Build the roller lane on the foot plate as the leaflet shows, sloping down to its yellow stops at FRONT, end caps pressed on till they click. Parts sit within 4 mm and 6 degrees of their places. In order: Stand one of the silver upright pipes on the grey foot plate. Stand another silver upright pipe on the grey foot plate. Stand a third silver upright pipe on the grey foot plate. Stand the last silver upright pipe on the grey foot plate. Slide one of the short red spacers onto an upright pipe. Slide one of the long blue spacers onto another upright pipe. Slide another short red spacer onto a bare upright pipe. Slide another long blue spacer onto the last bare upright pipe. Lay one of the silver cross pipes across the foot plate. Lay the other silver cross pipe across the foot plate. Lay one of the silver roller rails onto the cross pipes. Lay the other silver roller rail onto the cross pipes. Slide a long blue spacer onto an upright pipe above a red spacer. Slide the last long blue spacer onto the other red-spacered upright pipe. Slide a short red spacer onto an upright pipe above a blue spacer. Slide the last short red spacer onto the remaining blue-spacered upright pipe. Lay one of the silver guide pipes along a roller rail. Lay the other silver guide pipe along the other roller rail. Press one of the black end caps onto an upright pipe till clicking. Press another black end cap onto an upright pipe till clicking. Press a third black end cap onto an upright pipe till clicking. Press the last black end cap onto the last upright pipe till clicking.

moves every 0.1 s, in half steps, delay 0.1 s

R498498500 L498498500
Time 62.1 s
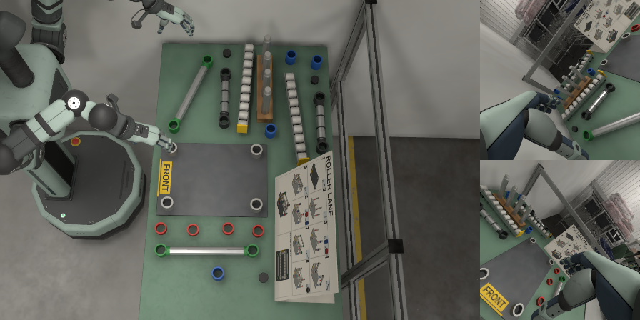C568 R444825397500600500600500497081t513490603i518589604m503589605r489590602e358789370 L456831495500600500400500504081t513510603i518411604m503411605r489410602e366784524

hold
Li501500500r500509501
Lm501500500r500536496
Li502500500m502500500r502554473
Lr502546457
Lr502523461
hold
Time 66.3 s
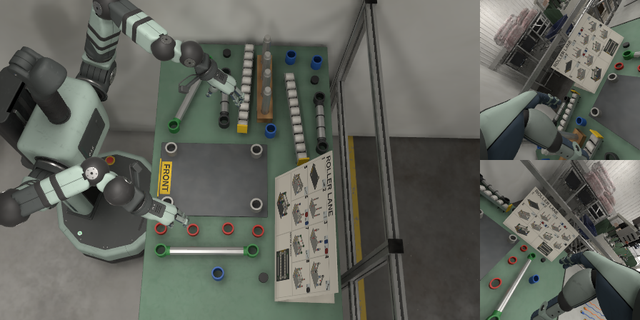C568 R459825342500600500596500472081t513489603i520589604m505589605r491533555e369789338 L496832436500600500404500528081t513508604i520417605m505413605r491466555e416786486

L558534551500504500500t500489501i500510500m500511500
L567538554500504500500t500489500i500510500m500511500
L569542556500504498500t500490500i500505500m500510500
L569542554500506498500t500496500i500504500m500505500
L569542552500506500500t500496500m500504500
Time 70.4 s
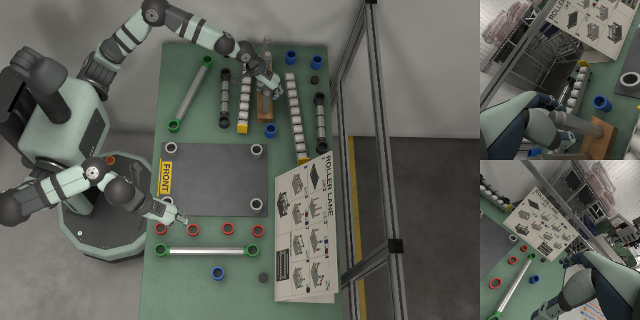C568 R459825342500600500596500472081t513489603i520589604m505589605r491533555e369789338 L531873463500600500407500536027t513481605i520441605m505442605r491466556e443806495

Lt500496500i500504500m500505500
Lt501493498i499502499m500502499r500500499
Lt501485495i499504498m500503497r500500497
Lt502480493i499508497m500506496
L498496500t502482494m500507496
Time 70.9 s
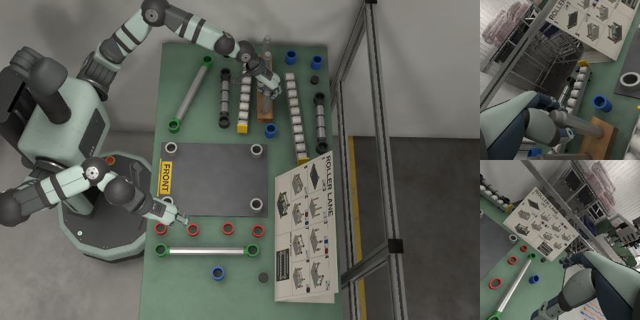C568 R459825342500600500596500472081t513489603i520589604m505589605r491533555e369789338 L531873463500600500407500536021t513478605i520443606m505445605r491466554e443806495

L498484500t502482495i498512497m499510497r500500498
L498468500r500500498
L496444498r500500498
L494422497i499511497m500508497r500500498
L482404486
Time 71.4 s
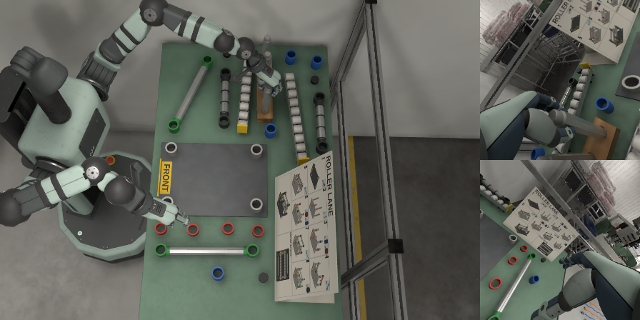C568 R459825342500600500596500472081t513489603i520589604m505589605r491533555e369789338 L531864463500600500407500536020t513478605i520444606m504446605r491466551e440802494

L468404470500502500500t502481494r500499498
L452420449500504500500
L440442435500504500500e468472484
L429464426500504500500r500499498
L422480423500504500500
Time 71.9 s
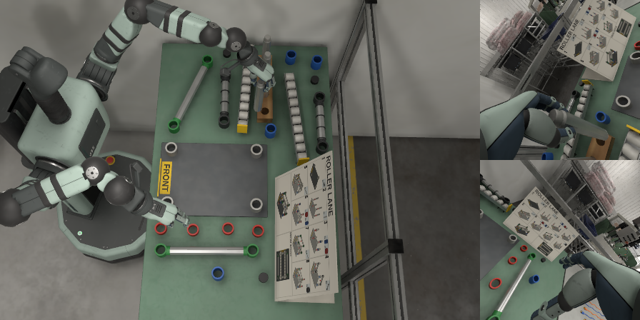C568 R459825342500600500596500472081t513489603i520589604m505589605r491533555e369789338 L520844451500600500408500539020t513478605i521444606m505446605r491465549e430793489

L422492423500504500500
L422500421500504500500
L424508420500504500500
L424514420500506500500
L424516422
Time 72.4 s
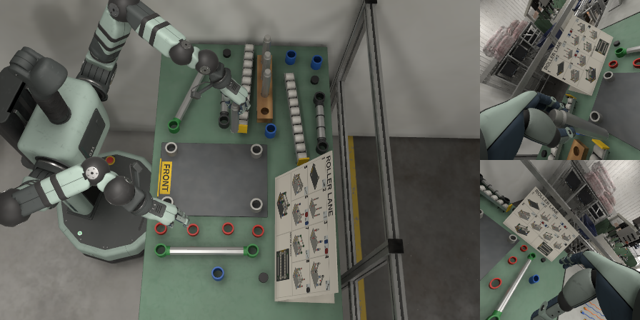C568 R459825342500600500596500472081t513489603i520589604m505589605r491533555e369789338 L500844429500600500409500542020t513478605i521444606m505446605r491465547e422788485

L425518424498504502500
L423516427498504500500e491492473
L423516427500506500500e505498475
L423514427e515504474
L425516428500504500500e518506466
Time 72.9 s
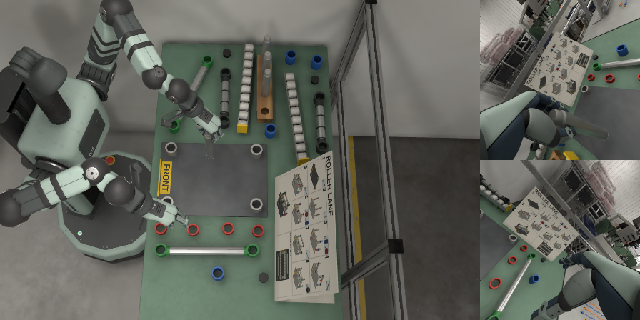C568 R459825342500600500596500472081t513489603i520589604m505589605r491533555e369789338 L479849408500600500411500546020t513478605i521444606m505446605r491465547e421786478

L425518426498504500500e511506456
L425518424498506502500e499502444
L425518424e486498435
L427520426500504500500e482500432
L431524432e482504436
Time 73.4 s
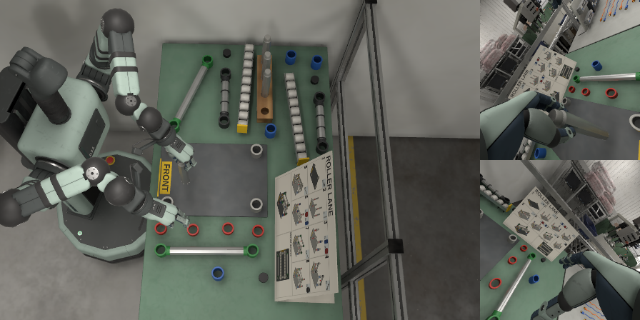C568 R459825342500600500596500472081t513489603i520589604m505589605r491533555e369789338 L459854387500600500413500549020t513478605i521444606m505446605r491465547e419786462

L441528443500504500500
L459524463
L478520482
L490510497
L496502502
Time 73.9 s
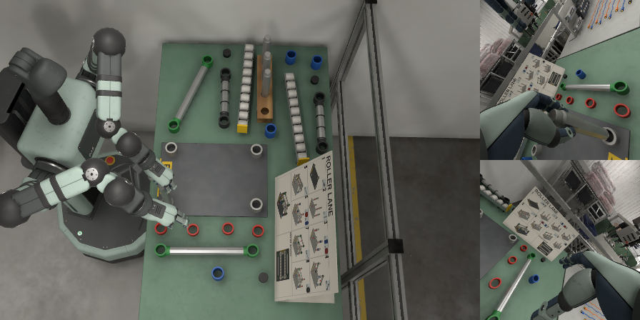C568 R459825342500600500596500472081t513489603i520589604m505589605r491533555e369789338 L448861376500600500414500551020t513478605i521444606m505446605r491465547e416788453

hold
hold
hold
hold
L498498504
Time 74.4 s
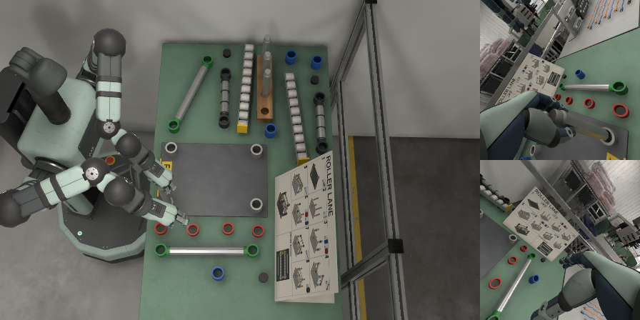C568 R459825342500600500596500472081t513489603i520589604m505589605r491533555e369789338 L448861375500600500414500551020t513478605i521444606m505446605r491465547e416788453

L499500506
hold
L500498504
hold
hold
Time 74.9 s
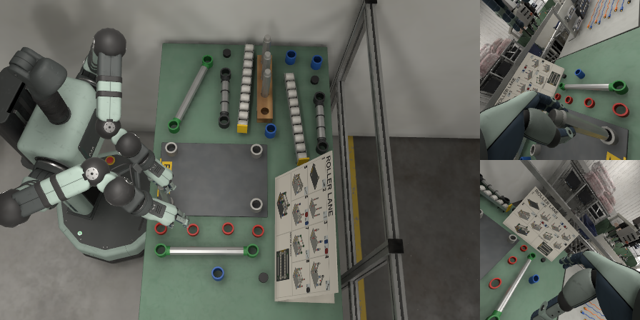C568 R459825342500600500596500472081t513489603i520589604m505589605r491533555e369789338 L448861376500600500414500551020t513478605i521444606m505446605r491465547e417788453

L496500502i498512497r500499500
L494502503
L494504503
L494506501
L494508501
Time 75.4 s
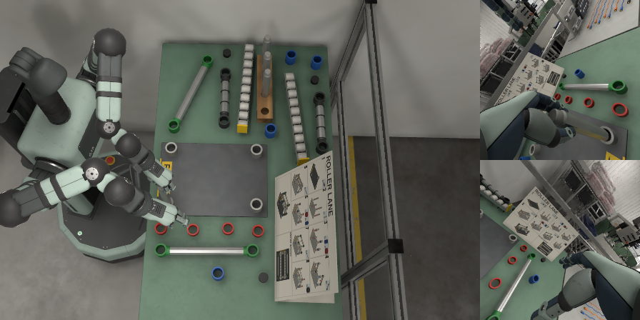C568 R459825342500600500596500472081t513489603i520589604m505589605r491533555e369789338 L448862376500600500414500551020t513478605i521444606m505446605r491464547e417788453

L496508502
L498510504
L498510504
L496510504498500498500
L496510504
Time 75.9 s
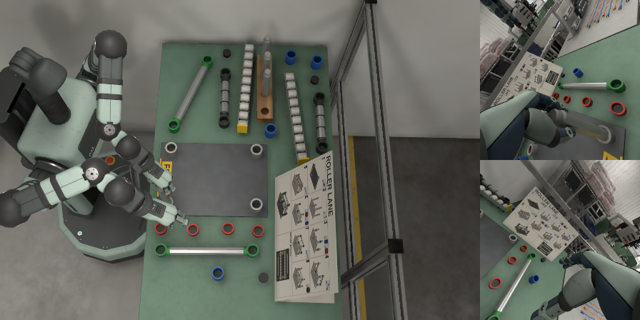C568 R459825342500600500596500472081t513489603i520589604m505589605r491533555e369789338 L447865376500600500414500551020t513478605i521444606m505446605r491464547e417788452

L496508504
L496508504500500498500
L496510504
L496510504498500498500
L496510502
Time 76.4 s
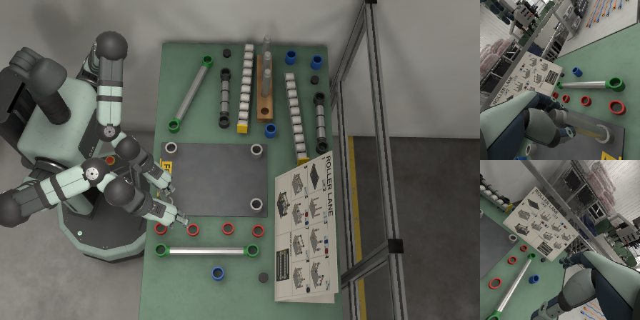C568 R459825342500600500596500472081t513489603i520589604m505589605r491533555e369789338 L447868376501600499414502551020t513478605i521444606m505446605r491464547e418789451

L498508502
L498510502
L498510502
L498510502
L498510502t503482495i497512496
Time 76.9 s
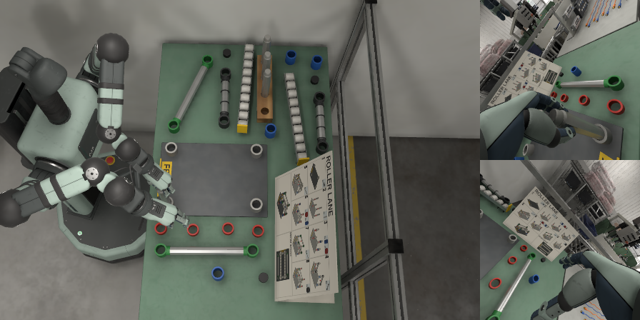C568 R459825342500600500596500472081t513489603i520589604m505589605r491533555e369789338 L446871376502600498414502551020t513478605i521444606m505446605r491464547e419790450

L498506502
L498502502
hold
hold
Lt501491498i499506499m500503499
L498500502t500499500i501500500m500501500
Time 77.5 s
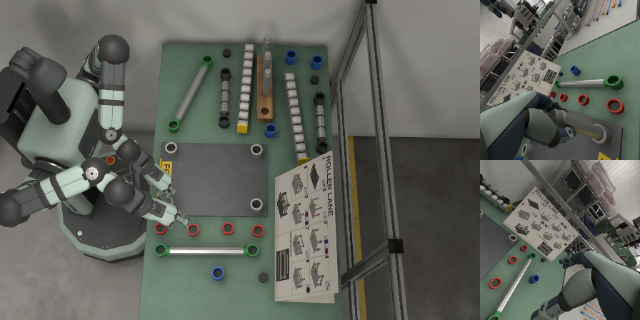C568 R459825342500600500596500472081t513489603i520589604m505589605r491533555e369789338 L447872376502600498414502551020t513478605i519444606m505447605r491464547e419790449

L498498504t500501500i500499500m500499500
L498494504
L496488502t500501500i499499500m500499500
L496476502m500499500
L498452504t500504500i500495500m500495500
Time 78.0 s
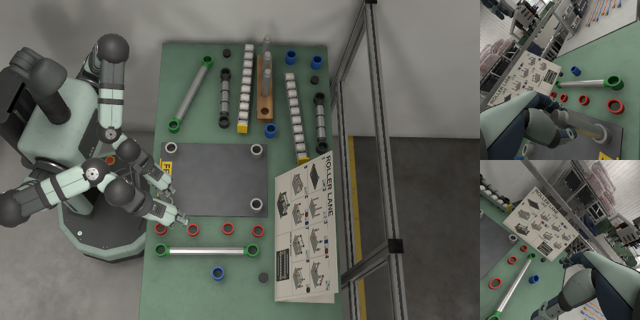C568 R459825342500600500596500472081t513489603i520589604m505589605r491533555e369789338 L446870376501600498414502551025t513481605i519442606m505445606r491464547e418789451

L505432507t500507499i500493499m500491499r500501504e501490528
L519434526t500509499i501491499m500488499r500502505e519496540
L538450546500498500500m500491500r500502506e522496552
L552466564t500504500i501496500r500501504
L560476578500496500500r500501503
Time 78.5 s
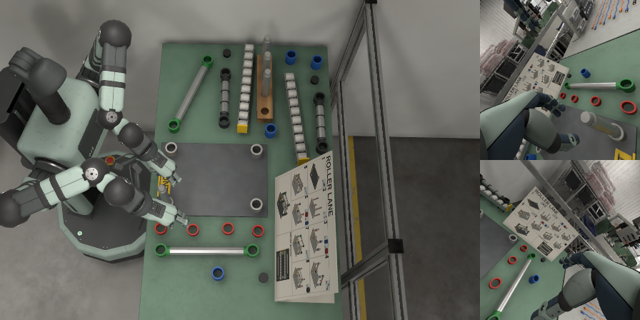C568 R459825342500600500596500472081t513489603i520589604m505589605r491533555e369789338 L454855385502600498414502551044t513489604i520432605m505433605r491466553e421787463

L564484583
L564488583502496502500
L564492583502496502500r500500501
L564496583500496500500
L564498585500496500500
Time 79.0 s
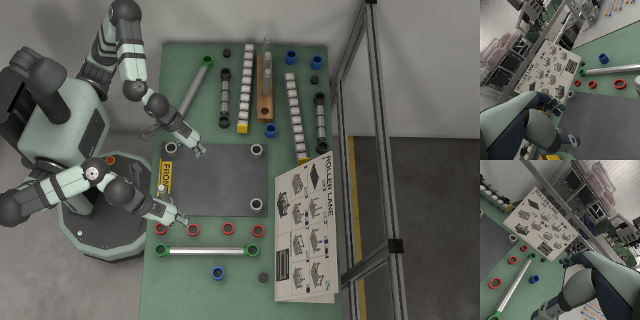C568 R459825342500600500596500472081t513489603i520589604m505589605r491533555e369789338 L472853407501600499412501548046t513490604i520432605m505432605r491466555e426789483

L563500587502494500500e519524560
L562500585
L564500583500496500500
L564498583500496500500
L564498585502496500500
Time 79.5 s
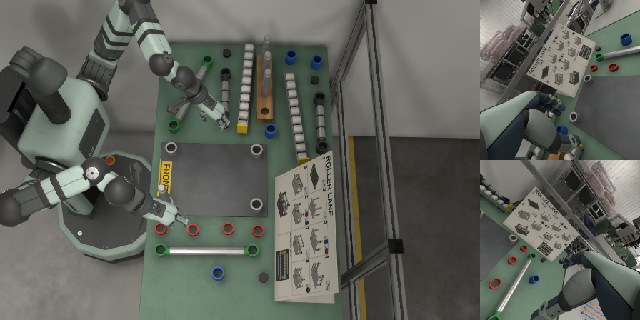C568 R459825342500600500596500472081t513489603i520589604m505589605r491533555e369789338 L490853430500600499410501544046t513490604i520432605m505432605r491466555e429796498

L566496583502496500500
L566496583500496500500
L568500581500494500500
L568500581
L566500579502496500500
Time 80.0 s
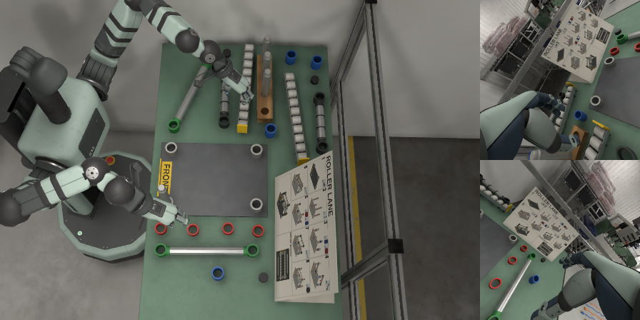C568 R459825342500600500596500472081t513489603i520589604m505589605r491533555e369789338 L508853453500600499409500540046t513490604i520432605m505432605r491466555e432801506

L564498579502496500500
L564502579500496498500
L566506579500496498500
L561510573500496500500
L552512562
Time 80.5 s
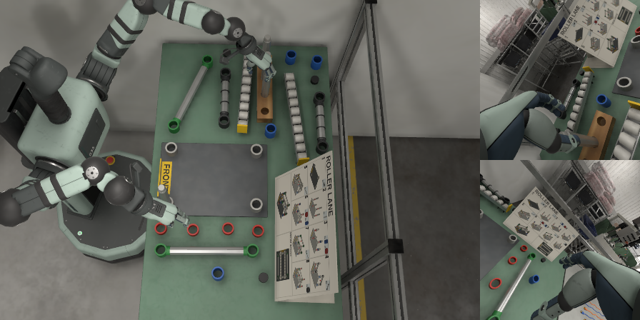C568 R459825342500600500596500472081t513489603i520589604m505589605r491533555e369789338 L526854474499600500407499537046t513490604i520432605m505432605r491466555e438806505

L533514542
L517514524502498498500
L505506509
hold
hold
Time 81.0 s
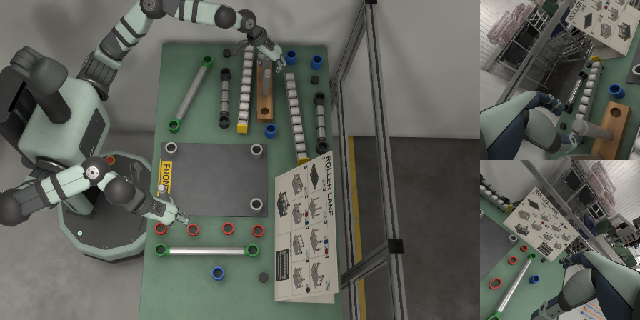C568 R459825342500600500596500472081t513489603i520589604m505589605r491533555e369789338 L532857481500600500407500536046t513490604i520432605m505432605r491466555e441809504

hold
hold
hold
L496498498
L496498496
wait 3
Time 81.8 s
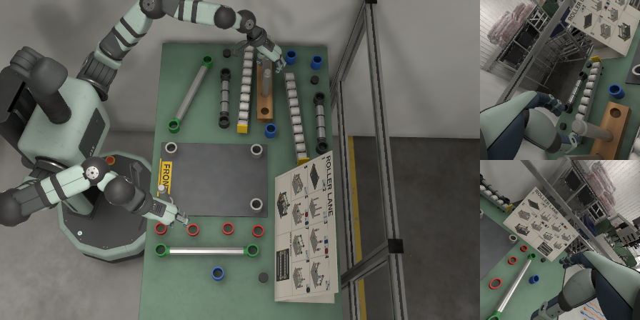C568 R459825342500600500596500472081t513489603i520589604m505589605r491533555e369789338 L532857480500600500407500536046t513490604i520432605m505432605r491466555e441809504

L496502498
L496508498
L498518500
L498530502
L496540500498500502500
L496546500
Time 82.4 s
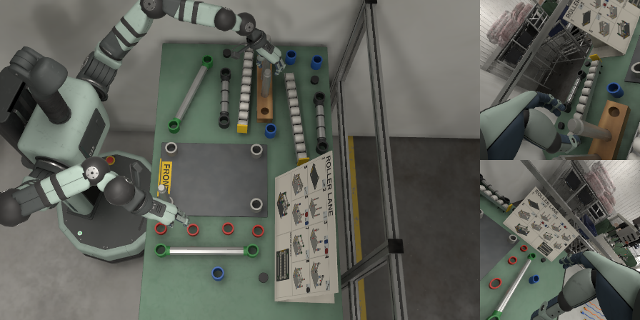C568 R459825342500600500596500472081t513489603i520589604m505589605r491533555e369789338 L531863481500600500407500536046t513490604i520432605m505432605r491466555e441811507

L496544500
L496534500
L498522500
L498512498
hold
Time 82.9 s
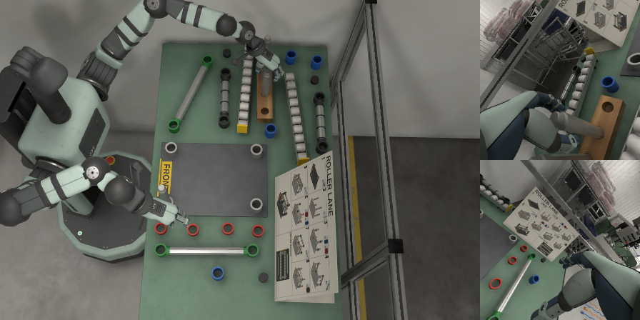C568 R459825342500600500596500472081t513489603i520589604m505589605r491533555e369789338 L531872481499600499407499536046t513490604i520432605m505432605r491466555e442814509

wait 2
Lt500496500i500504500m501503500
L498498500t500493500i500507500m501507500
Lt500490500i500510500m500510500
Lt500489500i500511500m500511500
Lt500489500i500511500m500512500
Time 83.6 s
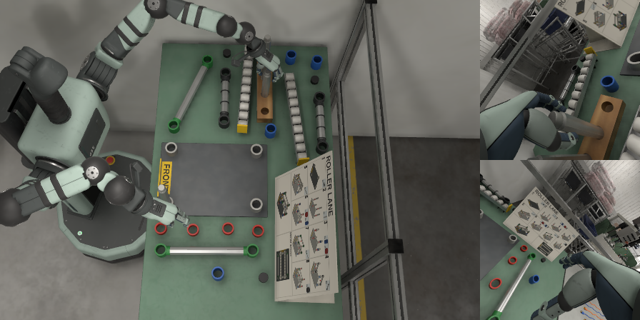C568 R459825342500600500596500472081t513489603i520589604m505589605r491533555e369789338 L531873481499600499407499536031t513483605i520440605m505440605r491466555e442814509

Lt500490500i500511500m500511500
Lt500498499i499502499m500501499
Lt501490497i499503498m500502498r500500499
Lt502482494i498505497m499504496r500500497
Lt502481494i499508497m499507496
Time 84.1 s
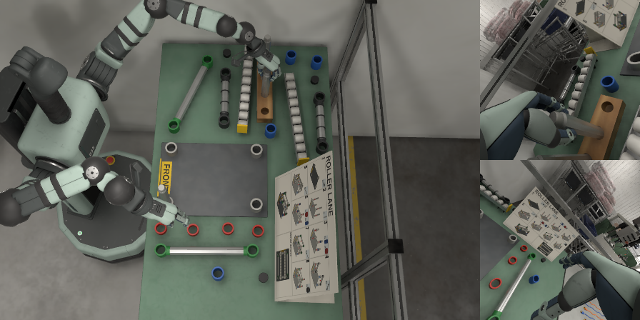C568 R459825342500600500596500472081t513489603i520589604m505589605r491533555e369789338 L531873481499600500407499536022t512480605i520444605m506445605r491466555e442814509

L496490498t502482495i498510498m499509497
L496478500i498511497r500500498
L496458500r500500498
L496436498500498500500i499511497r500500498
L485426492500494500500r500500498
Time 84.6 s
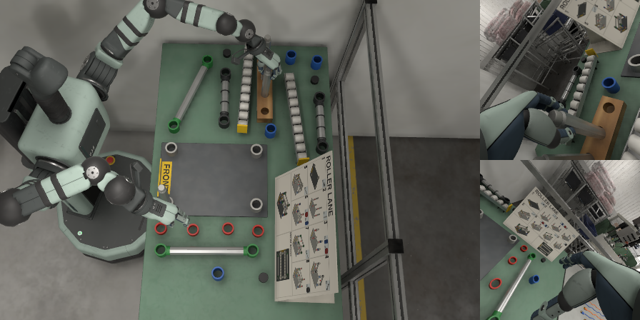C568 R459825342500600500596500472081t513489603i520589604m505589605r491533555e369789338 L531867481499600499407499536021t513478604i520444606m504446605r491466551e441811507

L465430478500488500500
L441444463502482500500t501483495r500499498
L422462451502476500500e461470509
L411476444500474500500
L407484443500472500500m501507497r500499498
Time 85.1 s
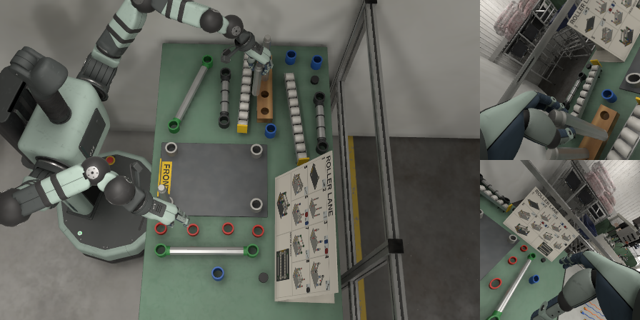C568 R459825342500600500596500472081t513489603i520589604m505589605r491533555e369789338 L518852472500600500402500521020t513478604i521444606m504446605r491465549e431802508

L407492443500472500500
L409498442500474500500
L408502440500474500500
L408502440500472502500
L408504440500472502500
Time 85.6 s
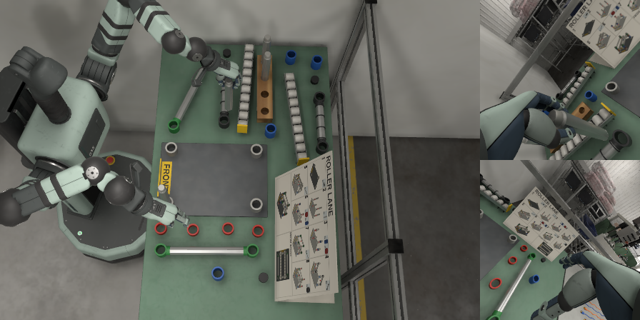C568 R459825342500600500596500472081t513489603i520589604m505589605r491533555e369789338 L493852456500600500400500496020t512478604i521445606m506446605r491465547e422793502

L408506440500472500500
L408506440498472500500
L408508440498472502500
L409512442500472502500
L409514444500472500500
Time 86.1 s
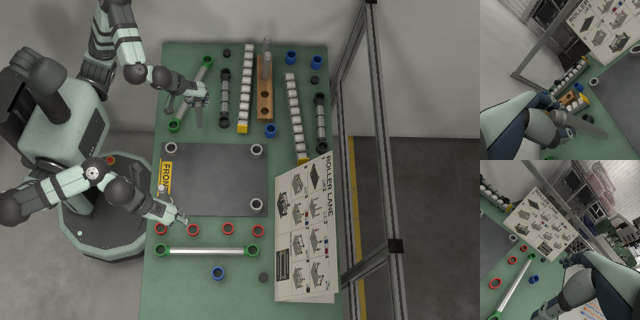C568 R459825342500600500596500472081t513489603i520589604m505589605r491533555e369789338 L469854439500600500405500470020t512478604i521444606m506446605r491465547e414785484

L415516450500474500500
L424520457498478502500e485494439
L440520467498486502500e495498454
L464520482500492500500
L481514492
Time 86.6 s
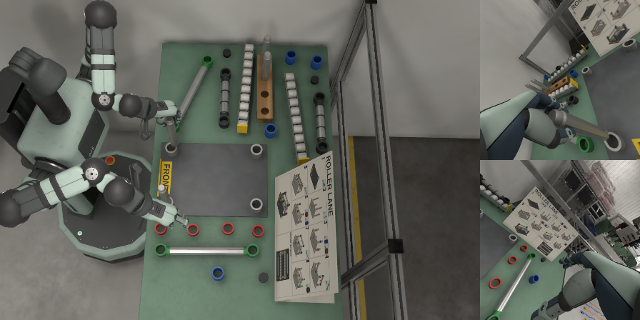C568 R459825342500600500596500472081t513489603i520589604m505589605r491533555e369789338 L449859427500600500412500452020t512478604i521444606m506446605r491465547e410782469

hold
hold
Lt503483495r500499500
hold
hold
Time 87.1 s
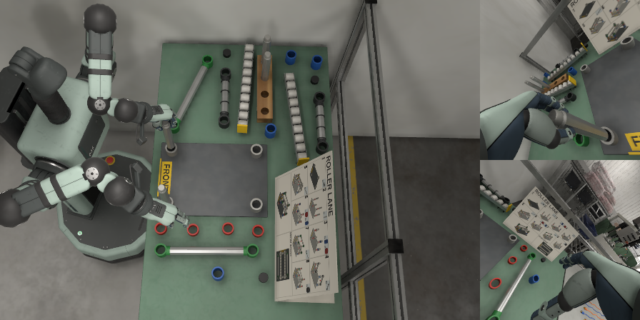C568 R459825342500600500596500472081t513489603i520589604m505589605r491533555e369789338 L448861426500600500413500451020t513478604i521444606m506446605r491464547e410783469

hold
L500500504
hold
hold
hold
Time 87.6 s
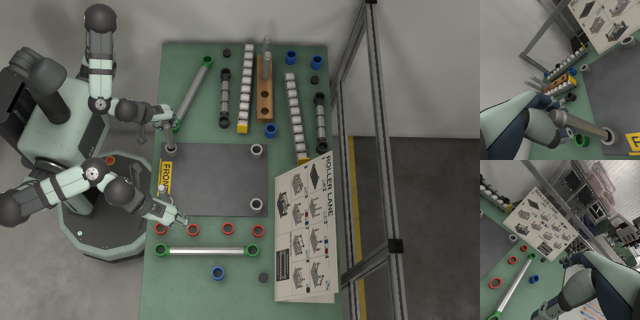C568 R459825342500600500596500472081t513489603i520589604m505589605r491533555e369789338 L448861427500600500413500451020t513478604i521444606m506446605r491464547e410783469

L498500500
L496504498
L496508496
L496510498
L496508500
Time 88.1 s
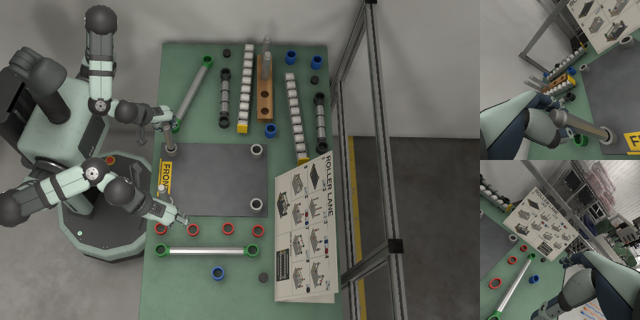C568 R459825342500600500596500472081t513489603i520589604m505589605r491533555e369789338 L448863426500600500413500451020t513478604i521444606m506446605r491464547e411783467

L496508502
L496510502
L498510502498500500500
L498510502
L496510504
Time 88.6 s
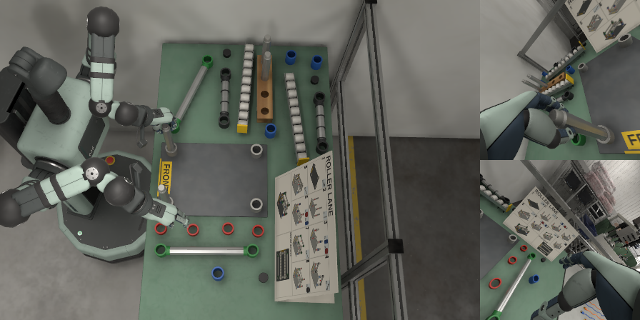C568 R459825342500600500596500472081t513489603i520589604m505589605r491533555e369789338 L448865426500600499413500451020t513478604i521444606m506446605r491464547e412783467

L495510505500500498500
L494510503
L496510502
L498510502498502498500
L498508502
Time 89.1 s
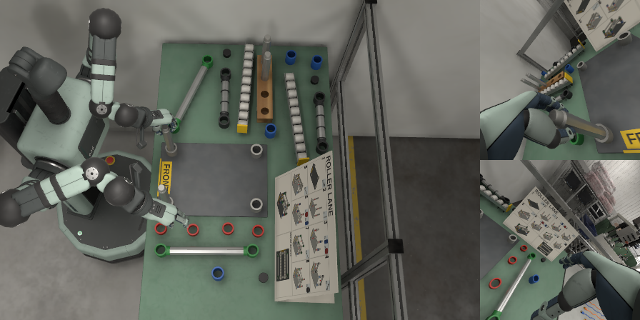C568 R459825342500600500596500472081t513489603i520589604m505589605r491533555e369789338 L447869426502600499412501452020t513478604i521444606m506446605r491464547e414784466

L498508502500500500500
L498510502
L498510502
L498510502
L498510502
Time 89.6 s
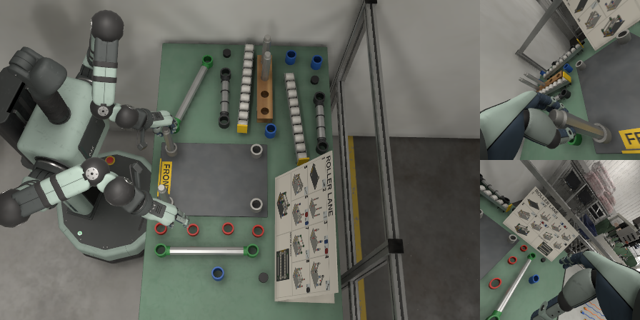C568 R459825342500600500596500472081t513489603i520589604m505589605r491533555e369789338 L447872426502600499412501452020t513478604i521444606m506446605r491464547e415784465

L498506502
L498502502
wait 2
Lt501491498i499506498m500503499
L498500500t499500500i500501500m500501500
L496498500t500501500i500499500m500499500
L496494502i500499500
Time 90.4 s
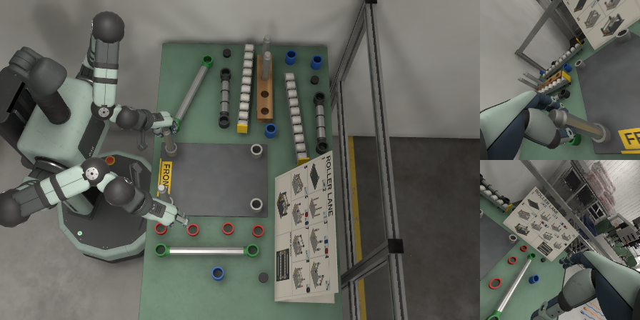C568 R459825342500600500596500472081t513489603i520589604m505589605r491533555e369789338 L447872426502600499412501452022t513480605i521444606m506446605r491464547e415785464

L498488502t501500500i500499500m500499500
L498476502t500501500i500499500m500499500
L498454502t500505500i500495500m500495500
L501434506t500508500i499491500m500491500r500501504
L516440520500504500500t500510500i499490500m500488500
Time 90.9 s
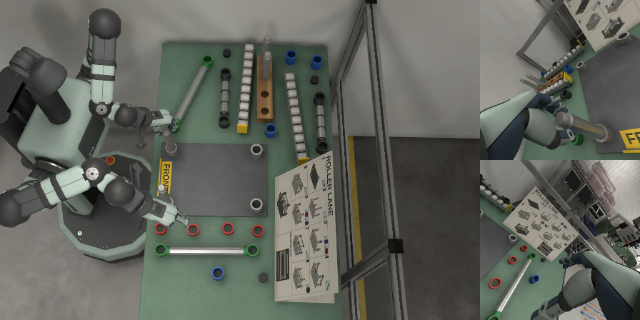C568 R459825342500600500596500472081t513489603i520589604m505589605r491533555e369789338 L447865426502600499412501452029t513483605i521440606m506442605r491464547e410783469

L536456536500510500500t500506500r500501504
L559472553500516500500r500501504e522508570
L574482566500522500500r500501504
L579488573500526500500r500501504
L579488573500526500500
